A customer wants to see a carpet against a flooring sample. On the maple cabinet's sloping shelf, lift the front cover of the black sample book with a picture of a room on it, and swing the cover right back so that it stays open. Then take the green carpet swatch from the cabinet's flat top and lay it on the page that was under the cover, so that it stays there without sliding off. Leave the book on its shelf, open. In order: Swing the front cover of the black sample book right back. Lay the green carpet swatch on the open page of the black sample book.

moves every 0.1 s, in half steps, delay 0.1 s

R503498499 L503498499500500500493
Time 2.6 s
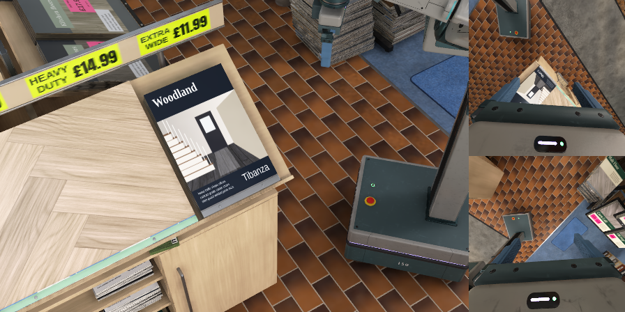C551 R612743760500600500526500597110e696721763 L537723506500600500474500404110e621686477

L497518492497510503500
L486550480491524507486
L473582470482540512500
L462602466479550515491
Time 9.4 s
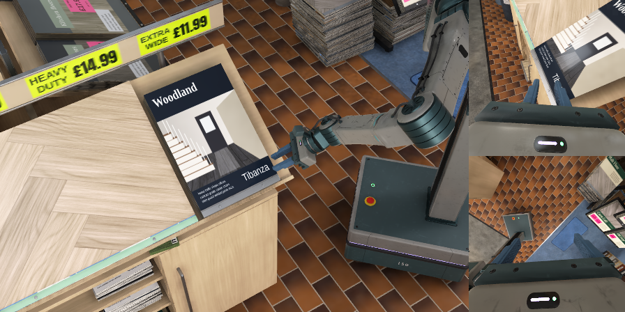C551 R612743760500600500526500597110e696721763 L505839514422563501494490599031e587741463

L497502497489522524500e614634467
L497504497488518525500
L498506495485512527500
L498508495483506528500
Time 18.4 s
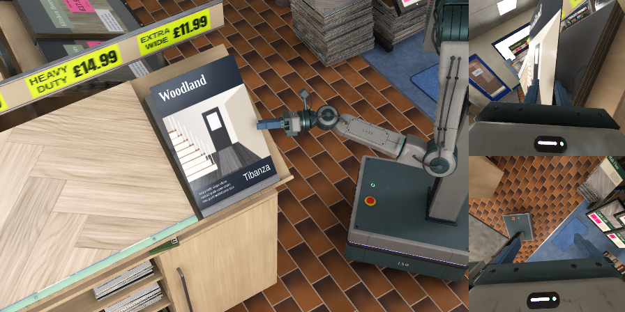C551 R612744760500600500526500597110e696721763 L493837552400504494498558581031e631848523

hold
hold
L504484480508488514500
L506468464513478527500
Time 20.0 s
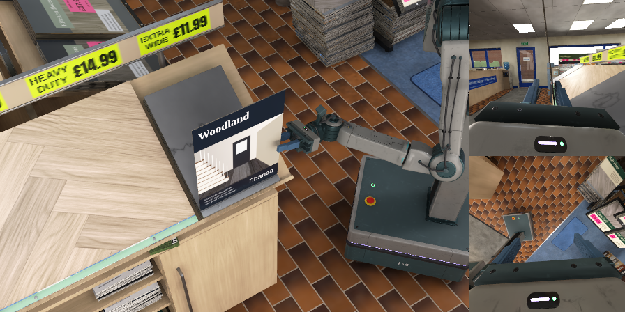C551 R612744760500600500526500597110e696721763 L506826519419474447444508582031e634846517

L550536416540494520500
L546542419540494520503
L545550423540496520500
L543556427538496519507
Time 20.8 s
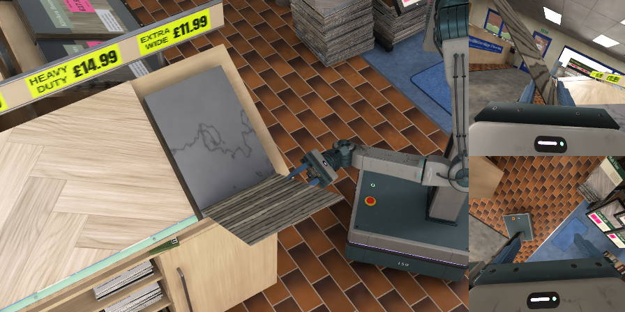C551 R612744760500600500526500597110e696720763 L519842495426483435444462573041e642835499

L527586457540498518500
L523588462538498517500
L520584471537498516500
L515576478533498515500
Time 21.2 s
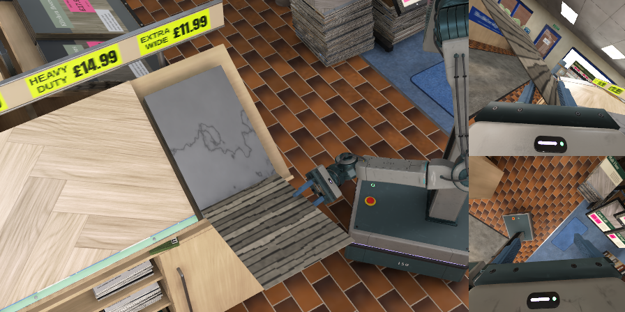C551 R612744760500600500526500597110e696720763 L523857488428491431448441562044e644835498

L510566485527498513500
L508556490524498509500
L507546494519500507500
L504536495515500506500
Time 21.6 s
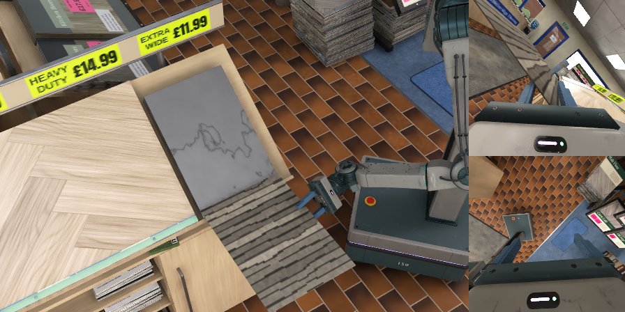C551 R612744760500600500526500597110e696720763 L525868486429497429452429551044e645837502

L503528497511500504500
L505522498509500504500
L515514506507500503500
L527508513
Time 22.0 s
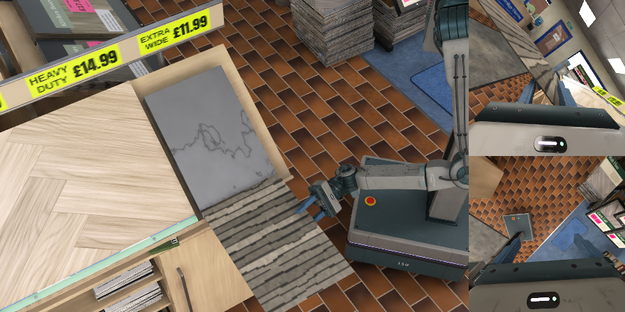C551 R612744760500600500526500597110e696720763 L525872486429500429454424546044e645838503

L548504525
L564500535
L571498538
L566498534
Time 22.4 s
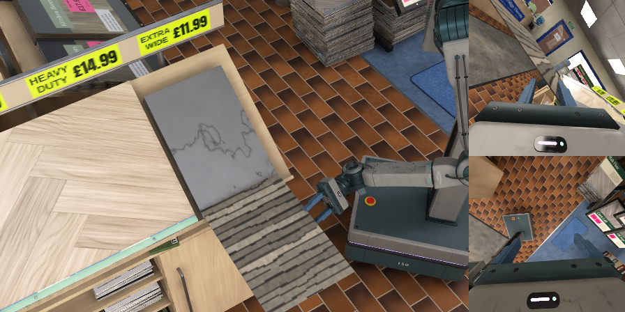C551 R612744760500600500526500597110e696720763 L532873490429501429454424545044e650838505

L545496522
hold
L507498503
hold
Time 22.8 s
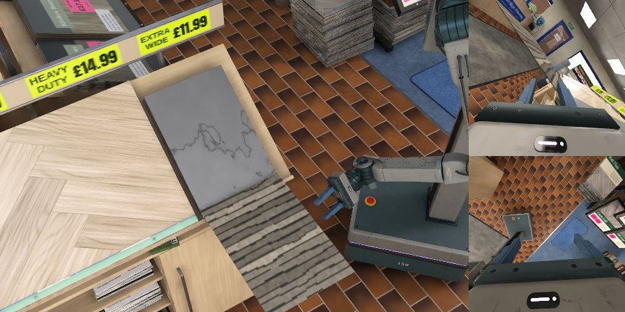C551 R612744761500600500526500597110e696720763 L539873494429500429454424545044e657837508

hold
hold
L501500498
R503504497e500506500 L501504498
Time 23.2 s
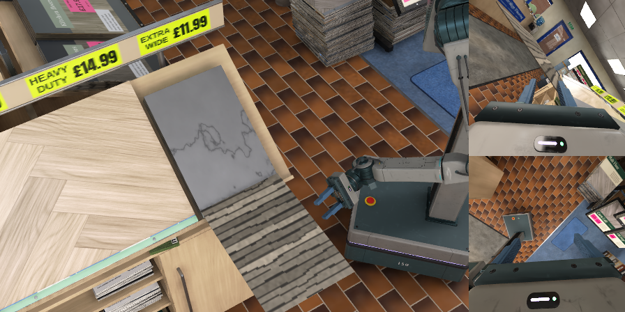C551 R612744760500600500526500597110e696720763 L539873494429500429454424545044e658837508

R503510497e500514500 L501512498e499514502
R501520496e500522500 L501522498e500524500
R501528498e500530500 L501530498e500532500
R501536498e500538500 L501538498e500540500
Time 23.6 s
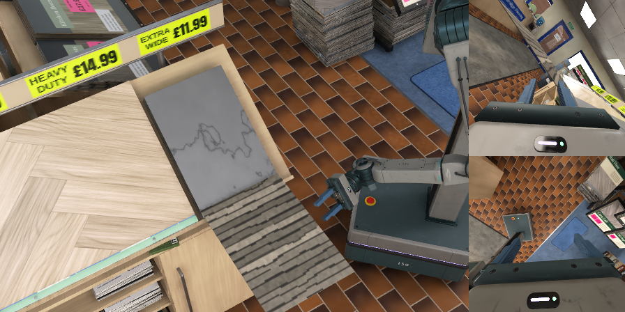C551 R612746760500600500526500597110e696722763 L539875494429500429454424545044e657839508

R501544498e500548500 L501546498e500548500
R503552499e499560504 L501554498e499554502
R503560497e495574507 L501562498e499558504
R503564497e494582510 L501566498e498560506
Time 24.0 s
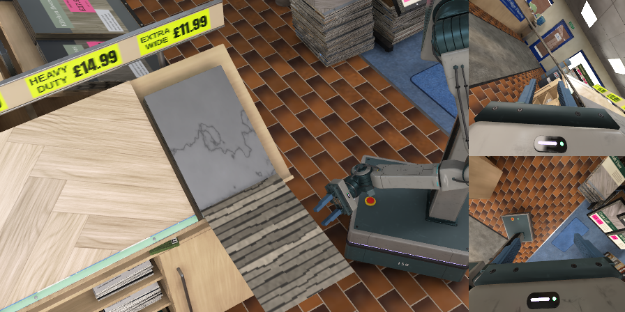C551 R612754761500600500526500597110e696730764 L539883494429500429454424545044e657846508

R501562498e495578509 L501564498e500560506
R501558498e496566505 L503558499e500556504
R501554498e499558502 L503554499e501554503
R503552497e500554500 L503554499e500554500
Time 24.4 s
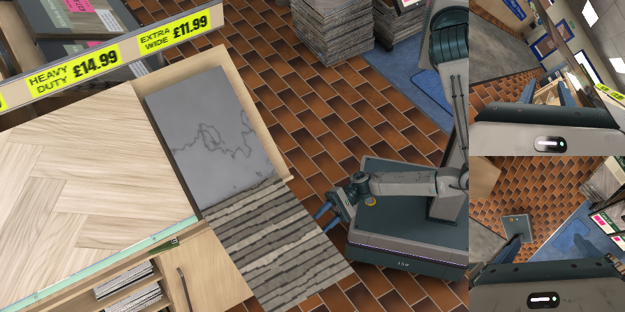C551 R612764761500600500526500597110e695742765 L539894494429500429454424545044e657855509

R503552497e501554498 L501554498e500556500
R503552497e500556500 L501556498e500558500
R501552498e501552498 L501554498e500556500
R501550498e501548496 L501552498e500554500
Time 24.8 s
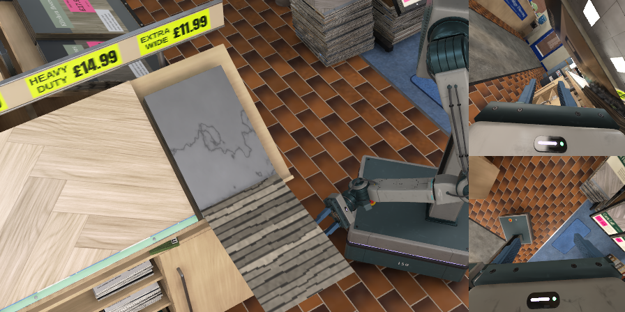C551 R612773760500600500526500597110e695751765 L539903494429500429454424545044e657864509

R501552498e500554500 L501554498e500556500
R503552497e500554500 L501552498e500556500
R503554497e499562502 L501556498e499558502
R503554497e500558500 L500554500e500556500
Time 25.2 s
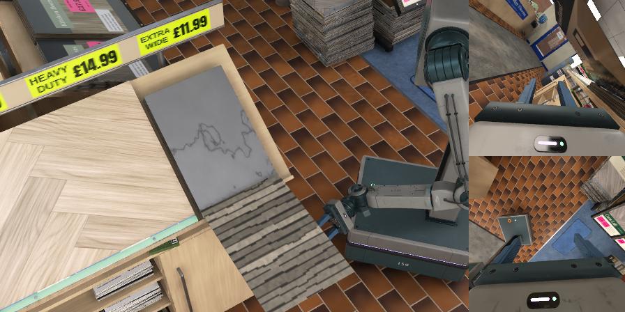C551 R612782761500600500526500597110e695760765 L539911494429500429454424545044e657873509

R501552498e501554498 L503554499e500556500
R501552498e501550498 L503554499e500556500
R501550498e501548496 L503554499e500556500
R501554496e499560502 L501556498e499558502
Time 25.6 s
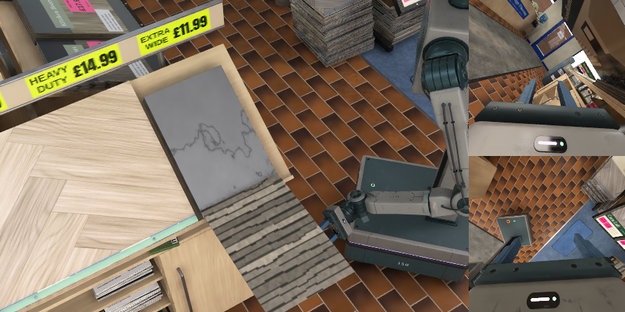C551 R612791761500600500526500597110e695769765 L539920494429500429454424545044e657882509

R501554496e499560502 L501556498e499556502
R501554496e499560502 L501554498e499556502
R503552499e500554500 L500552500e500554500
R503550499e501550498 L500552500e500556500
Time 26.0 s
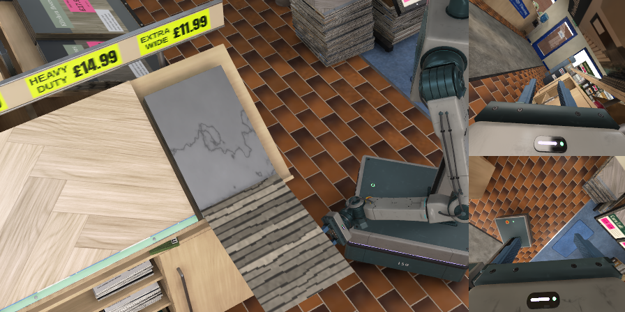C551 R612800760500600500526500597110e695778765 L539929494429500429454424545044e657891509

R503552499e500556500 L501554498e500556500
R501552498e501552498 L501554498e500556500
R501552498e501550498 L501552498e501556498
R501552498e501550498 L501554498e500556500
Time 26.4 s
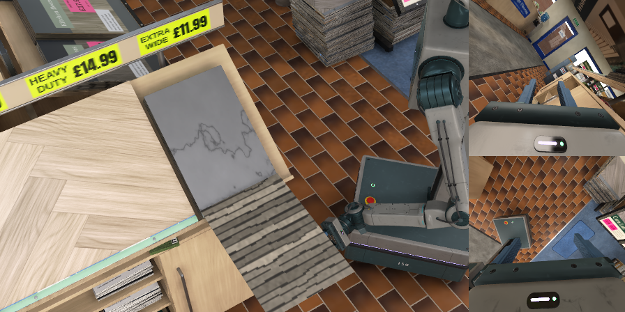C551 R612809760500600500526500597110e695787765 L539938494429500429454424545044e657900509

R503552497e500556500 L501556498e500556500
R503554497e500558500 L501556498e499556502
R501554496e500556500 L500554500e500558500
R501556498e500558500 L502556501e499558502
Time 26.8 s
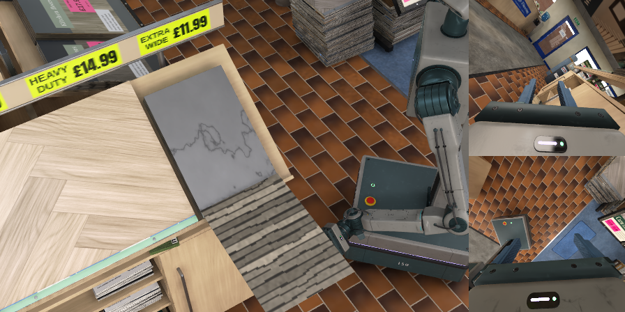C551 R612818760500600500526500597110e695796765 L539947494429500429454424545044e657909509

R501556498e499560502 L503558499e499558502
R501552498e501554498 L503556499e500556500
R503552499e500556500 L501554498e500556500
R503552499e500554500 L501554498e500556500
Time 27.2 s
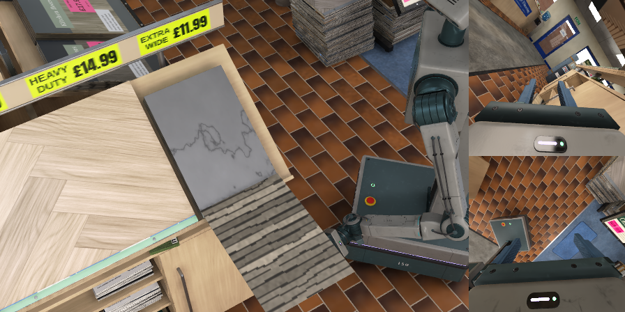C551 R612827760500600500526500597110e695805765 L539956494429500429454424545044e657918509

R501552496e501554498 L501554498e500556500
R501552498e500554500 L500554500e500556500
R501550498e501550498 L500552500e500554500
R501546498e504542495 L500548500e501552498
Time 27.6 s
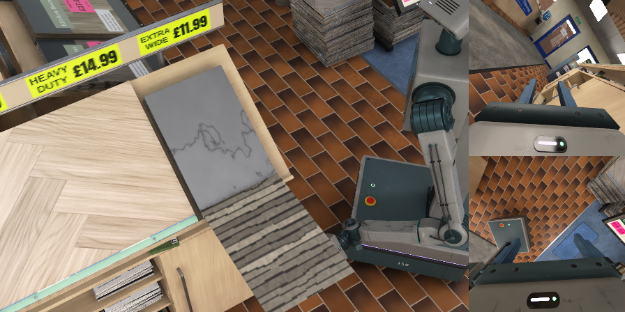C551 R612836760500600500526500597110e695813765 L539965494429500429454424545044e657927509

R501540498e507526488 L501540498e502550494
R501530496e506518490 L501532498e502542494
R501522496e505514493 L501524498e501530496
Re501512498 Le501518498
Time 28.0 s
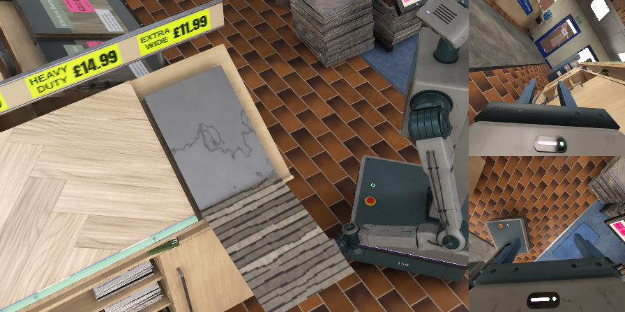C551 R612842760500600500526500597110e696819764 L539972494429500429454424545044e657935508

hold
hold
hold
L469500490519500507500
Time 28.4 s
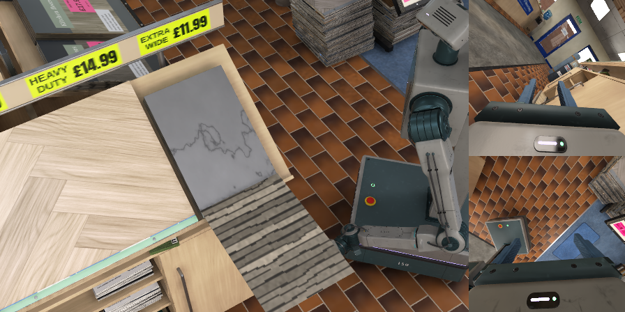C551 R612843760500600500526500597110e696820763 L539973494429500429454424545044e658937508

L437498484539500515500
L407494479558498522500
L395492478568498524500
L386488479572496524500
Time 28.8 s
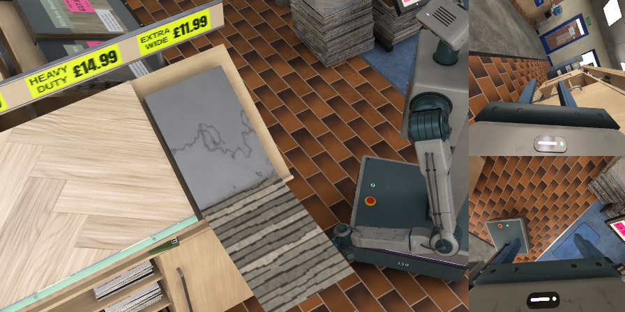C551 R612843760500600500526500597110e696820763 L530973491429509430461412528044e651937505

R503498499 L381484482576496525500
L381482482579494524500
L380480483579494522500
L384476485581494518500
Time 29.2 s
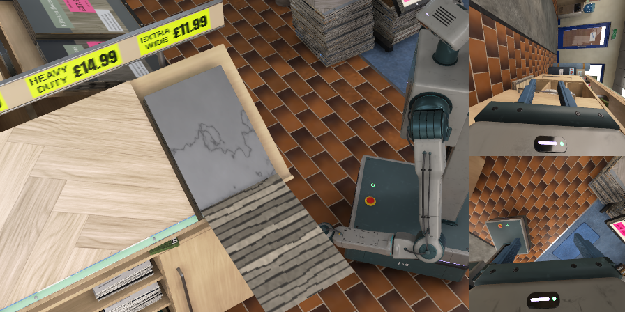C551 R612843760500600500526500597110e696820763 L511971488429528436474404488044e636935498

L385472486581494518500
L389466487582492517500
L393462489582490515500
L397458490582488515500
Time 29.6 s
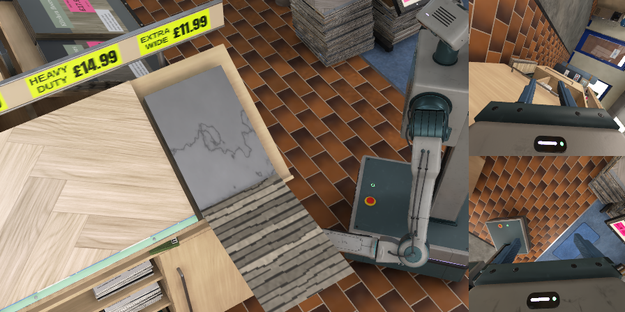C551 R612843760500600500526500597110e696821763 L494967486427544448483414451044e620929491

L402454492580488514500
L408450494580488514500
L412446496581488512500
L416442495581488512500
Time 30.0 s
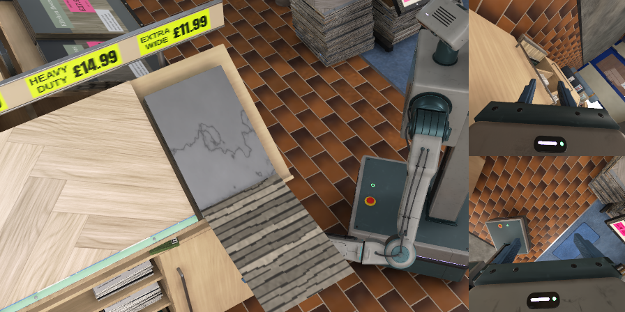C551 R612843760500600500526500597110e696821763 L476960485426559469495448415044e607922486

L420438497583486513500
L426434497581486512500
L431432497581486512500
L434430498581486512500
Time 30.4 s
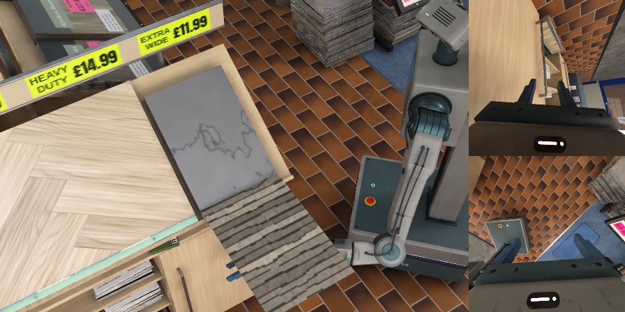C551 R612843760500600500526500597110e696821763 L463950484423564491504491400044e596915483

L436428499581486512500
L440426500583486513500
L444424500580486514500
L446422501580488514500
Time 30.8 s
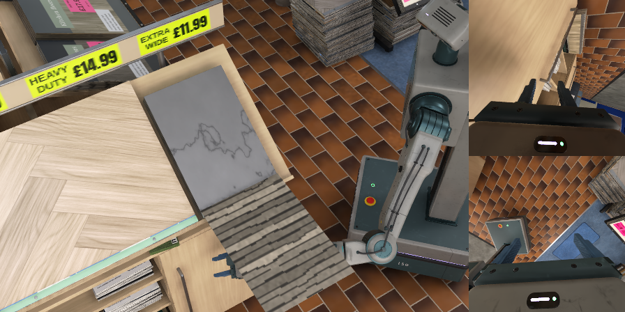C551 R612843760500600500526500597110e696821763 L452940484419558513511536407044e588910483

L449422499580488514500
L450422502582490515500
L454422503582492517500
L457422505580494516500
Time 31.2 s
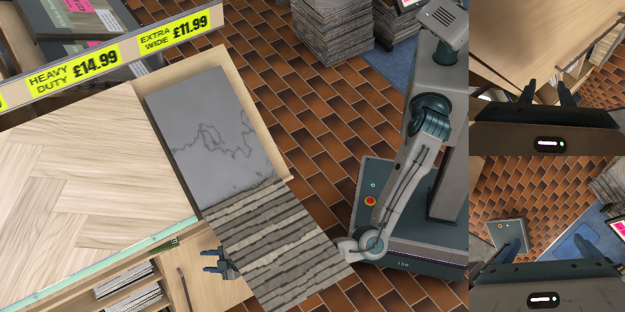C551 R612843760500600500526500597110e696821763 L444928484414542530512573433044e581906485

L459424506577494517500
L464428505573496516500
L468432505569496516500
L473438504563498514500
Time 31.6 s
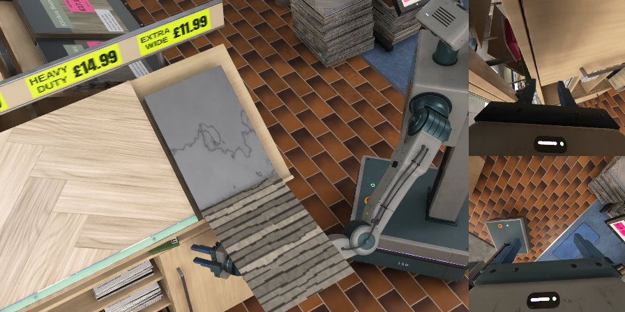C551 R612843760500600500526500597110e696821763 L437916485411519541507595470044e573904489

L478446502553498512500
L485462501537500510500
hold
hold
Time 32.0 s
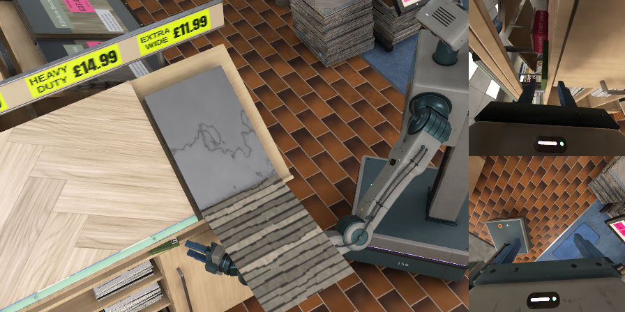C551 R612843760500600500526500597110e696821763 L433908485410501543500600498044e568903493

hold
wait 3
L501496503
L503496503
hold
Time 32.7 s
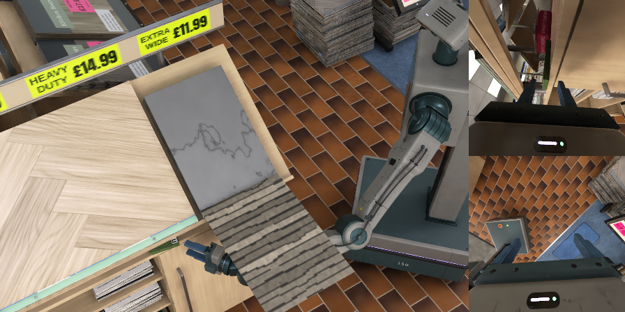C551 R612843760500600500526500597110e696821763 L433908486410500543500600500044e567903493

hold
hold
L486496503500498500492
L472494506500498500488
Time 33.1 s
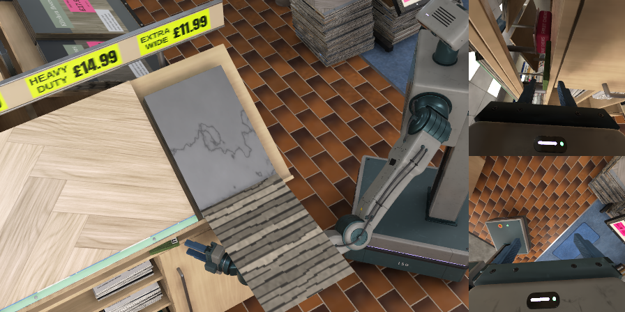C551 R612843760500600500526500597110e696821763 L433908486410500543500600500044e568903493

L460494510
L459494512
L466494510
L473494509
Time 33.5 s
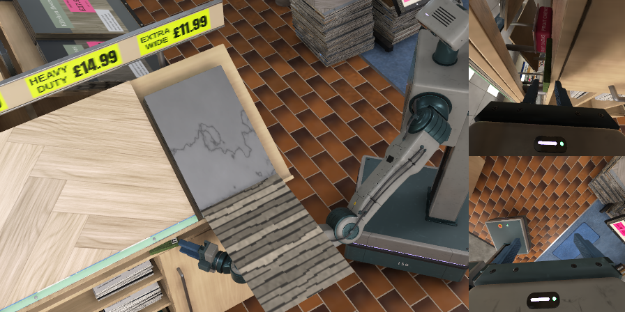C551 R612843760500600500526500597110e696821763 L427908487409500542500600500032e561901498

L483494506
L490496505
L495496502
hold
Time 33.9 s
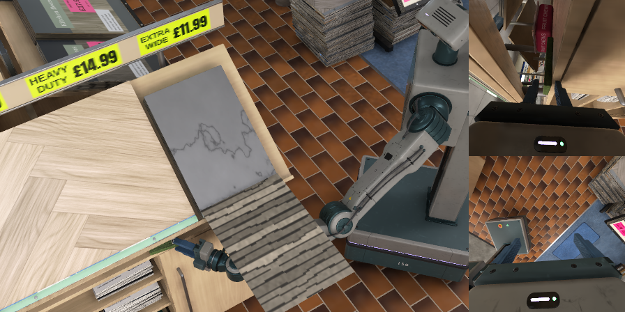C551 R612843760500600500526500597110e696821763 L424907488409500542500600500032e556897501

hold
L500498500500500500477
hold
hold
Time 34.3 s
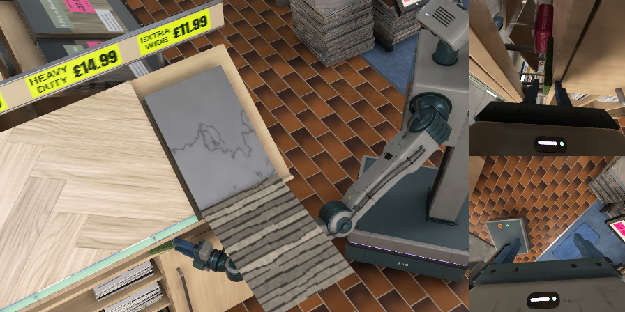C551 R612843760500600500526500597110e696821763 L424907488409500542500600500032e556897502

hold
hold
hold
hold
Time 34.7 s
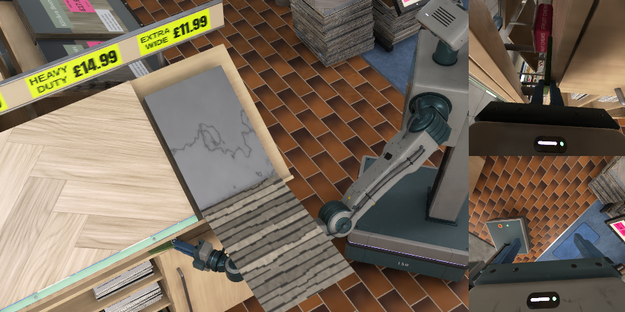C551 R612843760500600500526500597110e696821763 L424908488409500542500600500012e555896502

hold
L502494501500500500497
L504494501
L511496500500496500500
L521496502500490500500
L535498505500482500500
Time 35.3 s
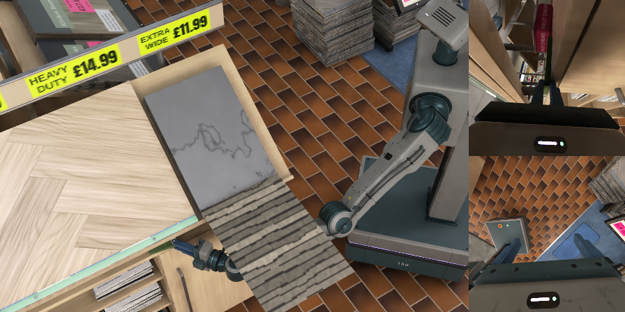C551 R612843760500600500526500597110e696821763 L424907488409500542500600499011e556897501

L547498507500476500500
L554498510501470503500
L558496512501468503500
L555496513501470503500
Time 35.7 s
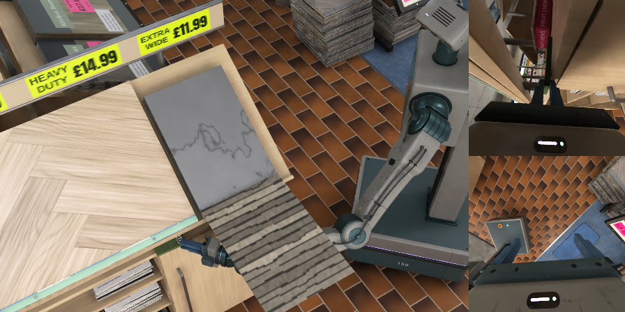C551 R612843760500600500526500597110e696821763 L430908489405501530501600499011e570907495

L547494512501474503500
L536494507501482503500
L525494508499488502521
hold
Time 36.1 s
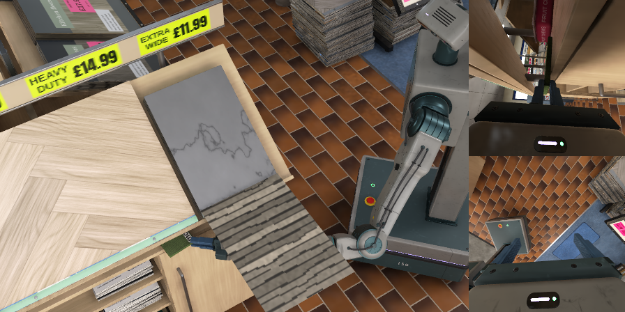C551 R612843760500600500526500597110e696821763 L437908491401500515500600500011e582912489

L507496503500496500500
hold
hold
hold
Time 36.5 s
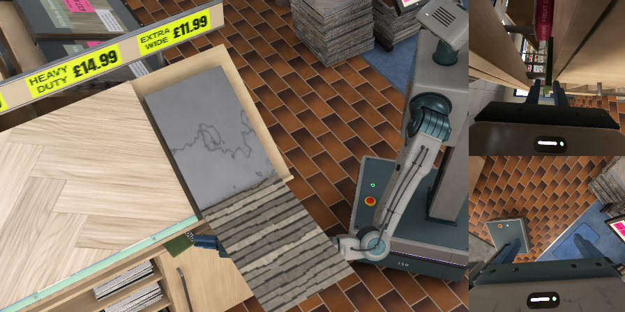C551 R612843760500600500526500597110e696821763 L439907491401500512500600500032e584912488

hold
hold
L496498499500510500500
L490498498500520500500
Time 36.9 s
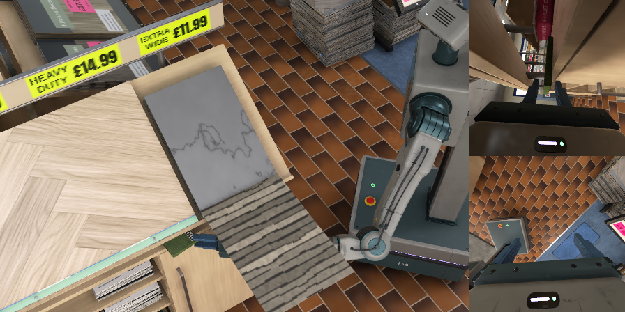C551 R612843760500600500526500597110e696821763 L439907491401500512500600500032e584912488

L481496499500532500500
L475494503500540500500
L471494504499546502500
L470494506499548502500
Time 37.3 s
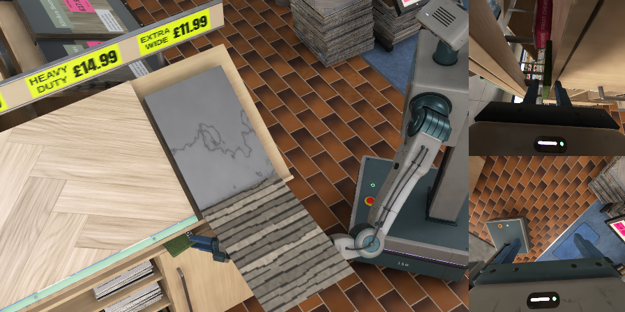C551 R612843760500600500526500597110e696821763 L436908491404501529501600500032e579910489

L476494508501544503500
L482494508502536501500
L488496508500526500500
L493496506
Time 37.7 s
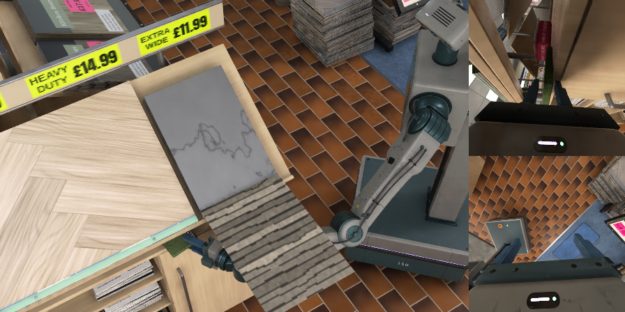C551 R612843760500600500526500597110e696821763 L431907492414500550499600500032e565903496

L498498506500508500500
hold
hold
L500496500500500500477
